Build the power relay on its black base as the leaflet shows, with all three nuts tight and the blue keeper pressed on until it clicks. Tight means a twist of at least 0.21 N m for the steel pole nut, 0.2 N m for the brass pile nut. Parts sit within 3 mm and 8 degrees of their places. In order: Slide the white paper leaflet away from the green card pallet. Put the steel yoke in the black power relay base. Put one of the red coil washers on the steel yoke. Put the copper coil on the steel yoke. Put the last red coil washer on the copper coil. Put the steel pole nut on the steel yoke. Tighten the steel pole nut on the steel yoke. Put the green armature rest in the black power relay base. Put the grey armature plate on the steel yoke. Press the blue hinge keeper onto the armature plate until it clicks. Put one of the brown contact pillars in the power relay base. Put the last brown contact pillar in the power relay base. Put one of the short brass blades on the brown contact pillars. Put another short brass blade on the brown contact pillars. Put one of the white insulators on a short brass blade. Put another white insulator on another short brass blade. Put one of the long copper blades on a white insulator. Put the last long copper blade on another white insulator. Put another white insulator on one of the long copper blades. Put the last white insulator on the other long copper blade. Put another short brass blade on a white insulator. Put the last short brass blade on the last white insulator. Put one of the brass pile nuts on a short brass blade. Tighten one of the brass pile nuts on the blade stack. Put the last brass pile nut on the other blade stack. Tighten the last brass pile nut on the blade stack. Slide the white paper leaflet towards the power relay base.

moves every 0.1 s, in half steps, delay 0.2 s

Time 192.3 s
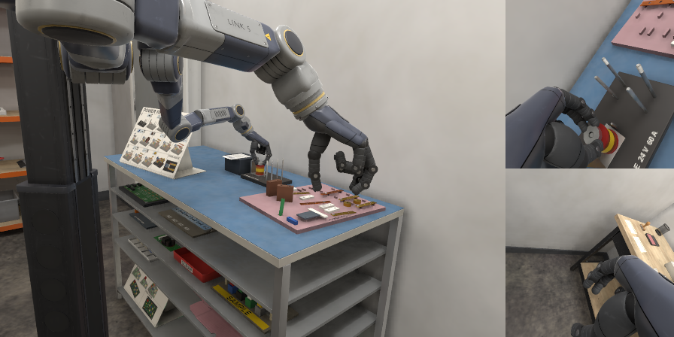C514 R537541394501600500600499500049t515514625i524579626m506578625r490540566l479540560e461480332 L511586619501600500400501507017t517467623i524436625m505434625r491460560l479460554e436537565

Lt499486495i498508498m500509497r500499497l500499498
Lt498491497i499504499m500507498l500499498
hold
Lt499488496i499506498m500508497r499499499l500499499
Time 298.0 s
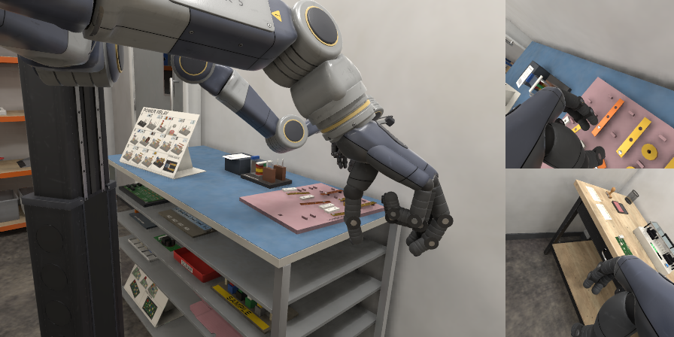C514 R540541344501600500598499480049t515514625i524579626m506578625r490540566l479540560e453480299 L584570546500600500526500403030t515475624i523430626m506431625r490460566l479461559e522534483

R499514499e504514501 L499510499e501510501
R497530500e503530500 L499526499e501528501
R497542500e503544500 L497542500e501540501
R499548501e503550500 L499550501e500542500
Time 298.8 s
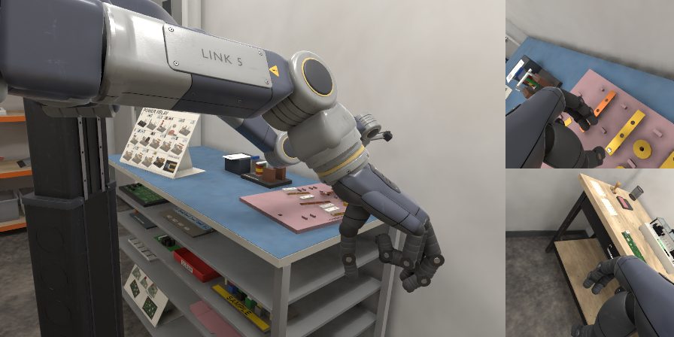C514 R540556344500600500598499480049t515514625i524579626m506578625r490540566l479540560e453494299 L584584546500600500526500403030t515475624i523430626m506431625r490460566l479461559e522547483

R497526500e501532501 L497526500e503536500
R497512500
L497500500
hold
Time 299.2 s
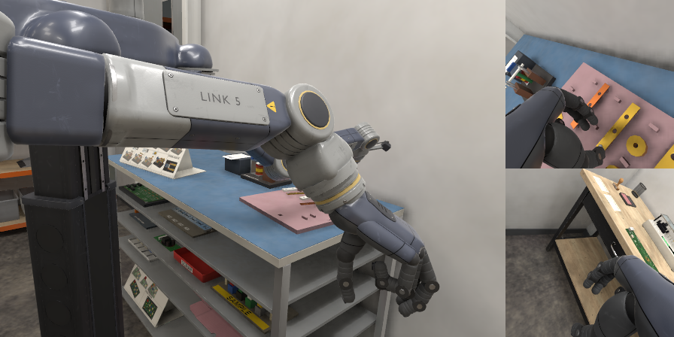C514 R540562344501600499598499480049t515514625i524579626m506578625r490540566l479540560e453501299 L584590546500600500526500403030t515475624i523430626m506431625r490460566l479461559e523555483

hold
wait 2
Lt500504501i500495501m499504498
Lt500515502i498483502m499517486
Lt500528501i495472500m499523469
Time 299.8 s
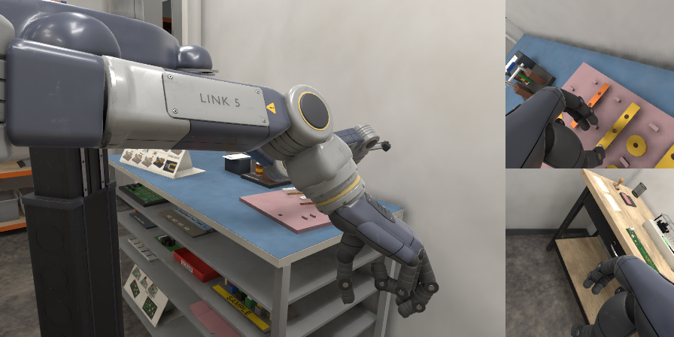C514 R540562344500600499598499480049t515514625i524579626m506578625r490540566l479540560e453501299 L584590546500600500526500403030t515475624i523430626m506431625r490460566l479461559e522554483

Lt500531498i494471497m500520459
Lt500524497i494480496m501508467
Li496490497m501501481
Lm500501491
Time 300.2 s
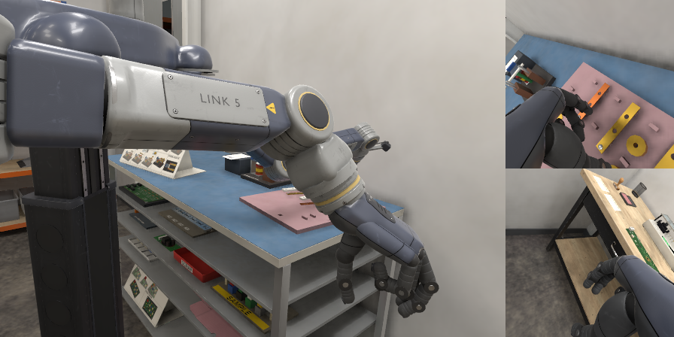C514 R540562344500600499598499480049t515514625i524579626m506578625r490540566l479540560e453501299 L584590546500600500526500403061t515504625i518401626m505455589r490460566l479461559e522554483

hold
hold
hold
hold
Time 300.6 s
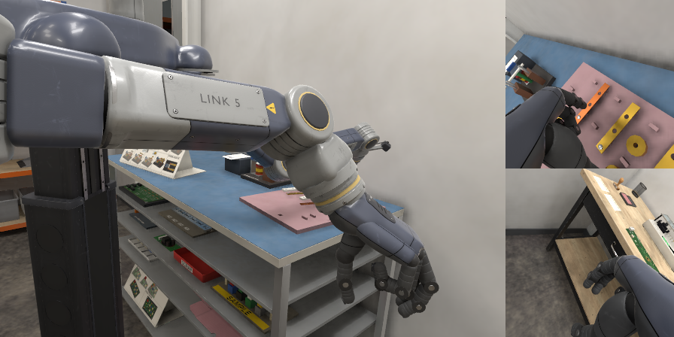C514 R540562344500600499598499480049t515514625i524579626m506578625r490540566l479540560e453501299 L584590546500600500526500403072t515512623i515394624m506456575r490460566l479461559e522554483

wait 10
L499500501t500490502i500511502
L501504501t500484501i500518498
L503504503t500485499i500517496
L503504503t500489495i500513488
L501504501t500490489i501512485
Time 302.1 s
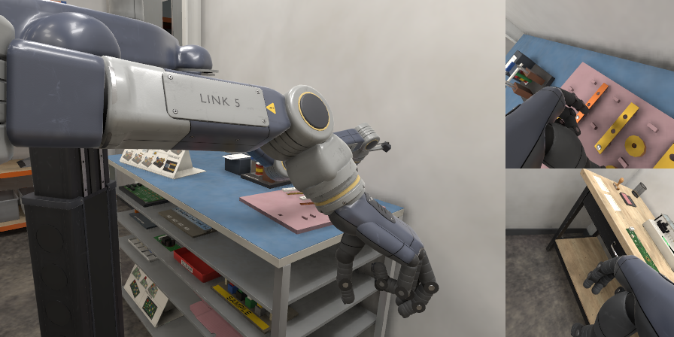C514 R540562344500600499598499480049t515514625i524579626m506578625r490540566l479540560e453501299 L585591547500600500526500403049t515498624i515412623m506457575r490460566l479461559e523554483

L501504501t501489484i501511488
L503506503t501490487i501510494
L503508503t501489492i501509499
L503508503t501490497i501505500
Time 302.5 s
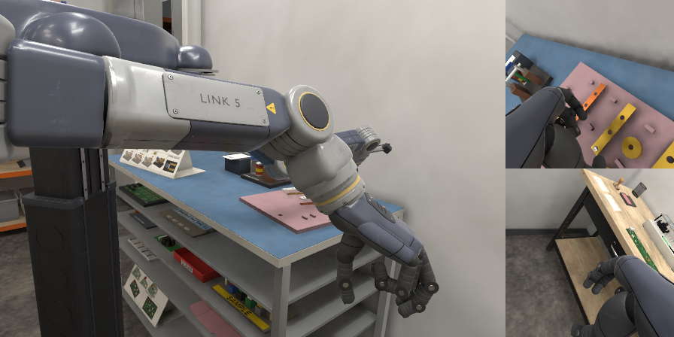C514 R540562344500600499598499480049t515514625i524579626m506578625r490540566l479540560e453501299 L586593547500600500526500403027t516484608i516427608m506457575r490460566l479461559e523553484

L501508501t501489499i501505500
L500508503t500500499i501503499m500500499
L501510504t500495498i501510496m501500497r500500498l500500498
L504518504t500501500i500502500m501500500r500500501l501500500
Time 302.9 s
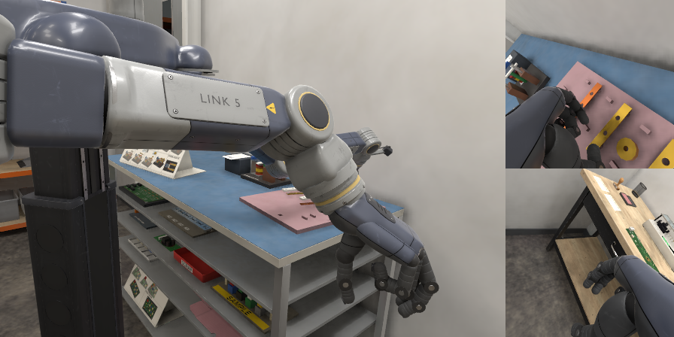C514 R540562344500600499598499480049t515514625i524579626m506578625r490540566l479540560e453501299 L587595548500600500526500403015t517474606i518432608m506457575r490460566l479461559e523553485

L504526504t500498501r500500501
L503526503t500499501i499498502r500500501l500500501
L500520500t500493498i501507497m500500498r500500498l500500499
L497510500t501498500i500499500m499500500r500500499l500500501
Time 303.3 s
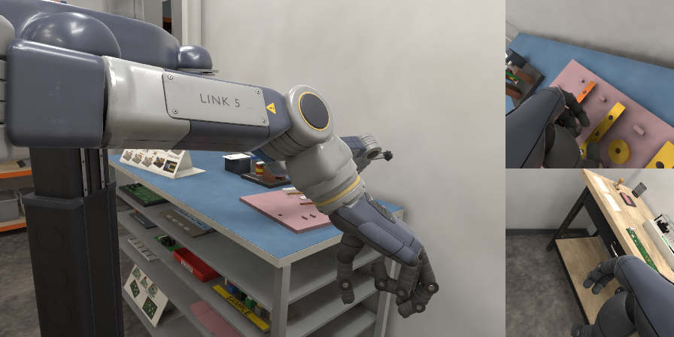C514 R540562344500600499598499480049t515514625i524579626m506578625r490540566l479540560e453501299 L588600548500600500526500403013t517473607i518435608m507457574r490460566l479461559e524552487

Ll500500501
L497498500t500502501r500500501l500500501
hold
hold
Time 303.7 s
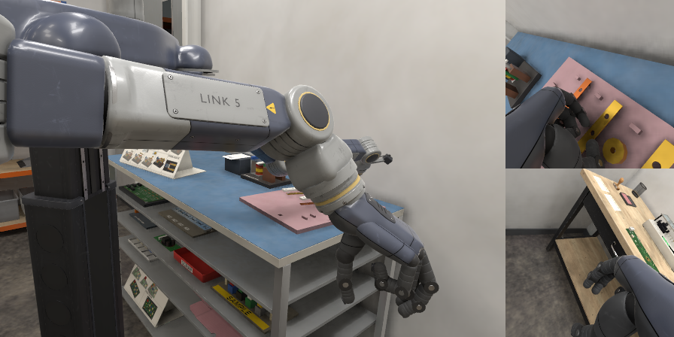C514 R540562344500600499598499480049t515514625i524579626m506578625r490540566l479540560e453501299 L588601548500600500526500403011t517471606i518434608m506457574r490460566l478461560e523552487

hold
L499498499
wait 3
L497500500501498501500t500495500i500505500
hold
Li500505500
L497498500501502499500i500505500
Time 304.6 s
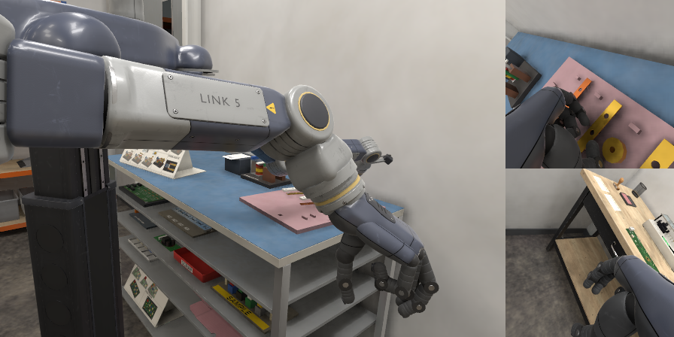C514 R540562344500600499598499480049t515514625i524579626m506578625r490540566l479540560e453501299 L588602548499600501527501404008t517469606i518436608m506457574r490460566l478461560e524551487

Li500505500
L497500500t500503499i500501499
Lt501499498i501503498m500500499r500500499l500500499
Lt501498498m500500497r500500497l501500498
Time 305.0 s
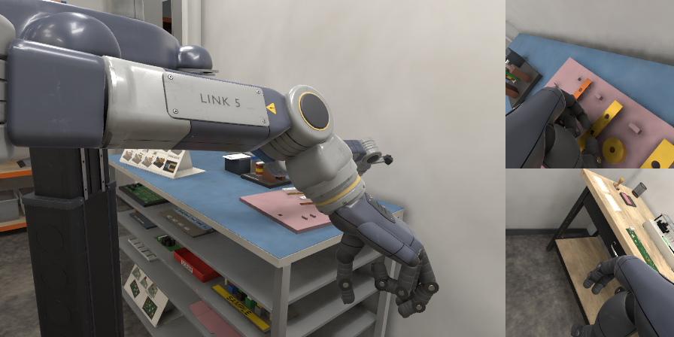C514 R540562344500600499598499480049t515514625i524579626m506578625r490540566l479540560e453501299 L588601548500600502526501403004t517468607i518440609m506457574r490460566l478461560e523552487

Lt501496499i501504499l501500497
Lt500497499m501500497r500500497
Lr500499498l500499498
Li500504498m500499498
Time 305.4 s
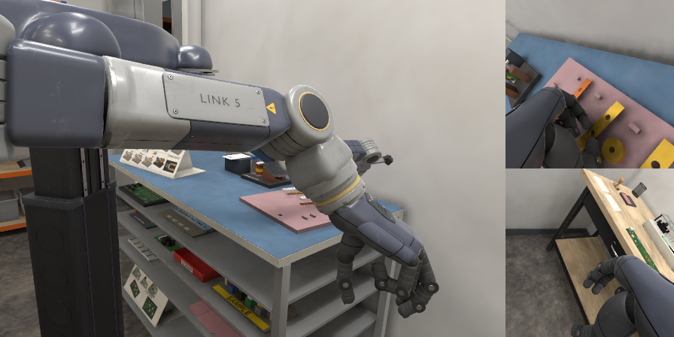C514 R540562344500600499598499480049t515514625i524579626m506578625r490540566l479540560e453501299 L588602548500600502526501403004t518468606i519440608m506457571r490460563l479461558e523552487

R499498501 Lr500499499l500499499
hold
hold
L496476501500502500500
L493450504500506500500
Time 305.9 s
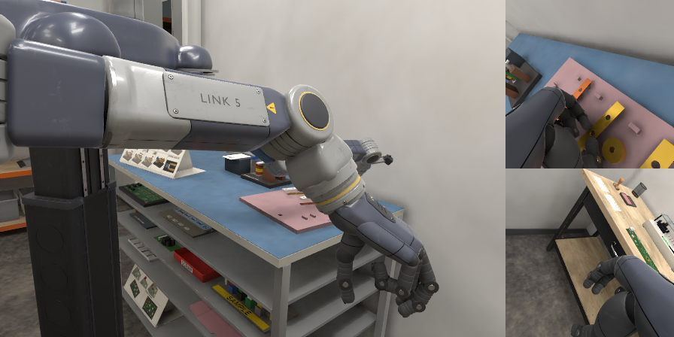C514 R540562344500600500598499480049t515514625i524579626m506578625r490540566l479540560e453501299 L588602548500600502526501403004t518467606i518441608m506456569r490459562l479460556e523552487

L483436517499518499500t500496498i501505498l500500499
L467432529499528499500
L453438546500534500500t500495497i501507497m500500498r500499498l500500498
L444450557500538500500
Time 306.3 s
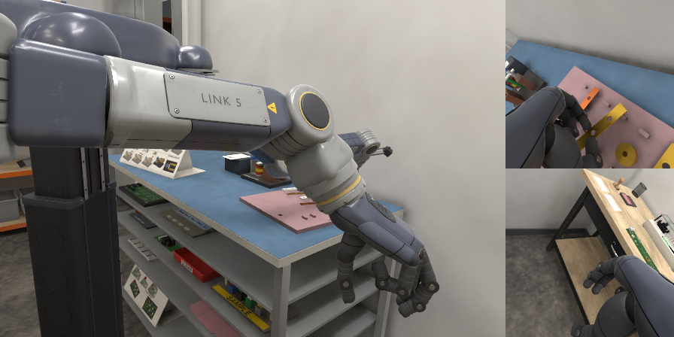C514 R540562344500600499598499480049t515514625i524579626m506578625r490540566l479540560e453501299 L585589552501600501514501401004t518467606i518441608m506456569r490459561l478460555e521556485

L438464563499542499500t500493497i501508496m500500497r500499498l500499498
L435472565497544500500
L432476565499546501500t500492497i502510495m500500498r499500498
L431476567500548500500
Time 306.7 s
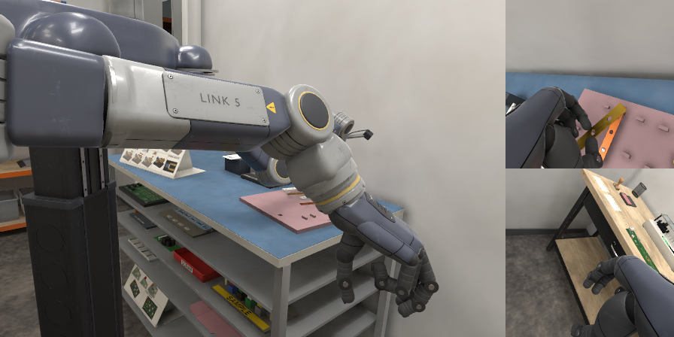C514 R540562344500600499598499480049t515514625i524579626m506578625r490540566l479540560e453501299 L573581564501600500486500401003t518467606i518441608m506456567r490458559l478459553e515561490

L431478567499548499500t500491496i502511494m500499498r500499498l500500498
L434478567499548499500
L435478568499550499500
L435480568500548500500
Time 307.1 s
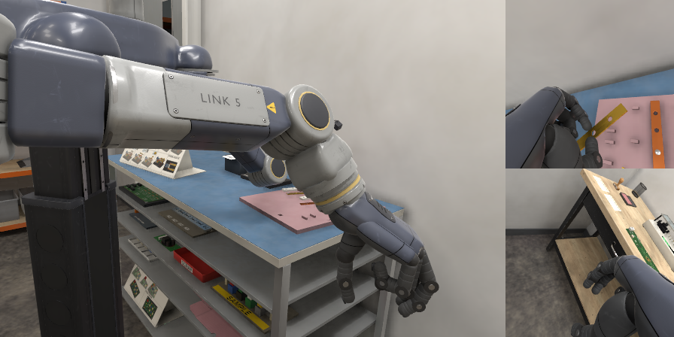C514 R540562344500600499598499480049t515514625i524579626m506578625r490540566l479540560e453501299 L559576578501600498452499412004t518467606i518441609m506455564r490458557l478459552e511562500

L435482568500546500500
L435482565499544499500
L437482564499542499500
L437488561500540500500
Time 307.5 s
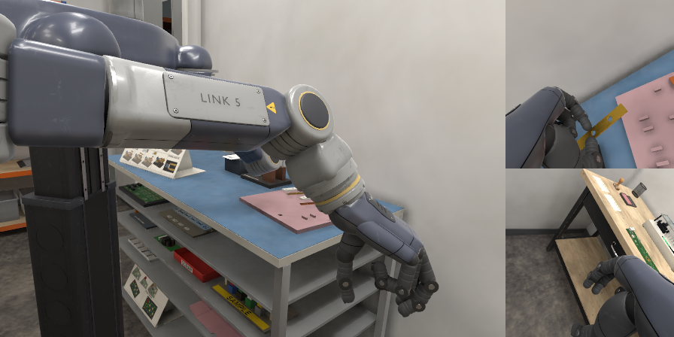C514 R540562344500600499598499480049t515514625i524579626m506578625r490540566l479540560e453501299 L545572594500600497424498435004t518467606i518441609m506455564r490457557l478459551e506554517

L438502557500534500500m500500499r499500499l500499500
L445516550500526500500
L463526533500516500500
L481528515
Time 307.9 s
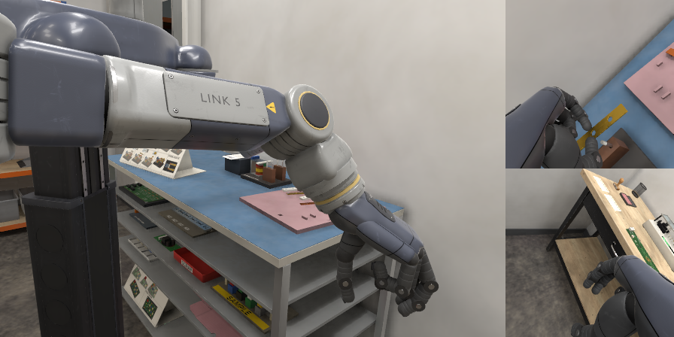C514 R540562344501600499598499480049t515514625i524579626m506578625r490540566l479540560e453501299 L532572608500600496409498459004t517467606i518441609m506455563r490457557l478459551e497544532

L494518503
L499504499
hold
hold
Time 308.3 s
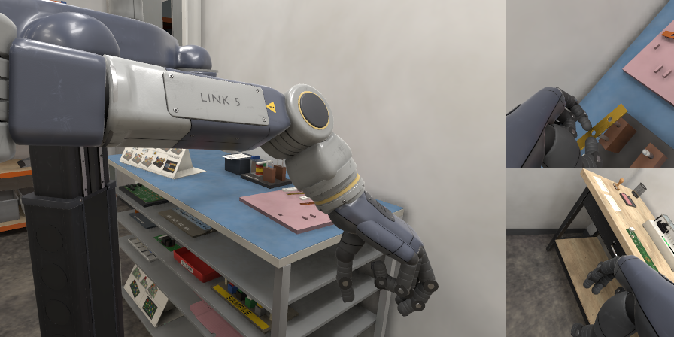C514 R540562344500600499598499480049t515514625i524579626m506578625r490540566l479540560e453501299 L529577611499600496407498463004t517467606i518441609m506455563r489457556l478458551e495544534

L496498499504492496500
L496500499509486492500
L499500499510484490500
L497500500510482490500
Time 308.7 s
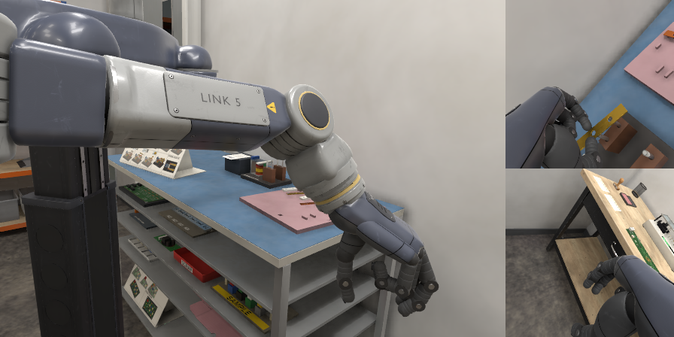C514 R540562344500600499598499480049t515514625i524579626m506578625r490540566l479540560e453501299 L528577611502600498409501460004t517467606i518441609m506455563r489457556l478458551e496547531

L497500500511482492500
L497500500511484492500e515526472
L497502500
L497504500501496499500
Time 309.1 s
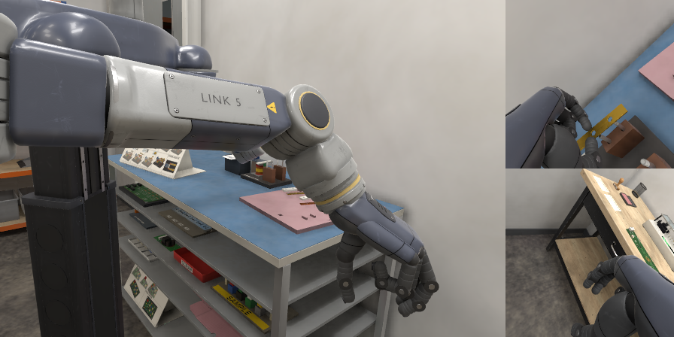C514 R540562344500600499598499480049t515514625i524579626m506578625r490540566l479540560e453501299 L529577612508599507415511448004t517467606i518441609m506455563r489457556l478458551e498554525

hold
L499500499500500500500
hold
Li502511493
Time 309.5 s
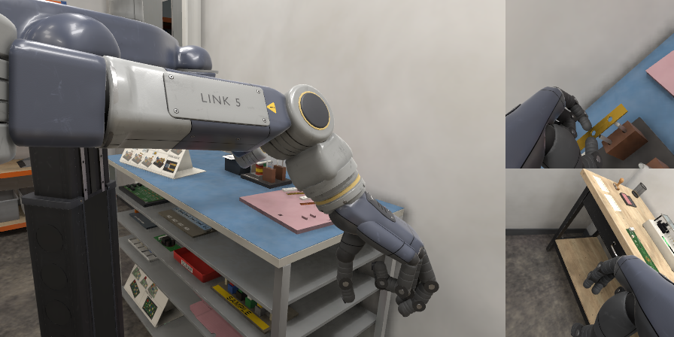C514 R540562344500600499598499480049t515514625i524579626m506578625r490540566l479540560e453501299 L529578612510599509417513446004t517467606i518441609m506455563r489457556l478458551e498554524

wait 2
L496498499
L494500497499502499500
L494502497
L499502499
L499502499
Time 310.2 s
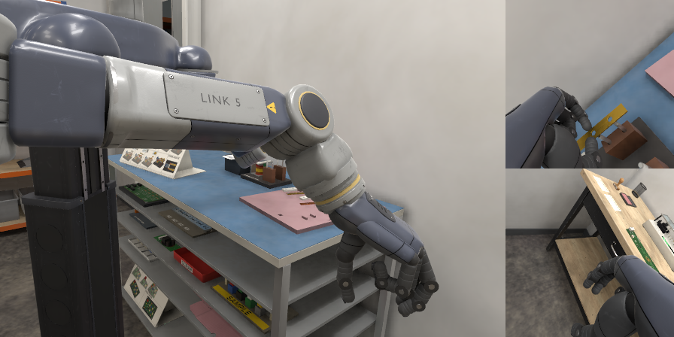C514 R540562344500600499598499480049t515514625i524579626m506578625r490540566l479540560e453501299 L528578612510599508416513447004t517467606i518441609m506455563r489457556l478458551e498555524

L500500500
L497500500
hold
hold
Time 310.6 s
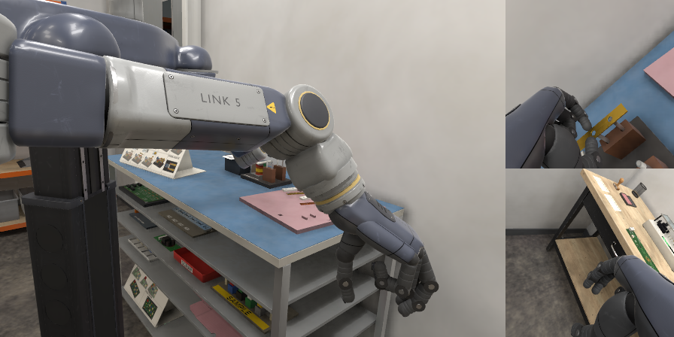C514 R540562344500600499598499480049t515514625i524579626m506578625r490540566l479540560e453501299 L529579612510599508416513447004t517467606i518441609m506455563r489457556l478458551e498555524

L496498496
L497500494
L500500497
L500500500
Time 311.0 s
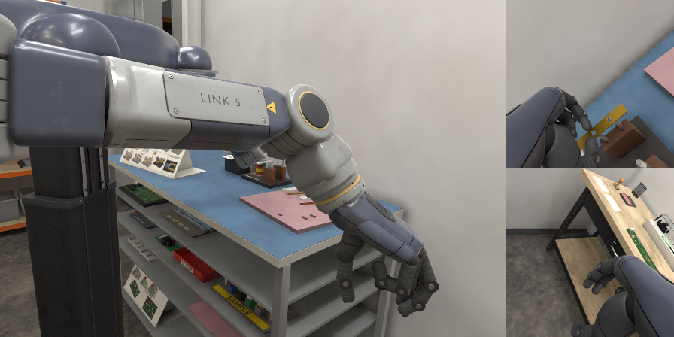C514 R540562344500600499598499480049t515514625i524579626m506578625r490540566l479540560e453501299 L528579611510599508416513447004t517467606i518441609m506455563r489457556l478458551e498555524

hold
L497502500
L497504500
L499504501
